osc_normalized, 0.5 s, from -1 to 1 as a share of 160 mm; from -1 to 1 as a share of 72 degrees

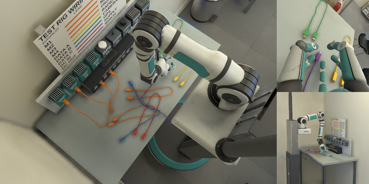R 380 -129 904, 0 -76 -66, -95 20 -23, 52, tips 0 -34 146, 32 -10 147, 20 27 146, -20 27 147, -32 -11 147. Base. Camera 192 420 2126, 16 -24 -96, -79 -61 2

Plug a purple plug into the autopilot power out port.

[-0.014, -0.025, -0.134, -0.001, 0.002, 0.016, 0.43, 0.000, 0.033, 0.001, -0.033, 0.013, -0.001, -0.017, -0.027, 0.001, 0.020, -0.028, 0.001, 0.037, 0.013, 0.000, 0.000, 0.000, 0.000]
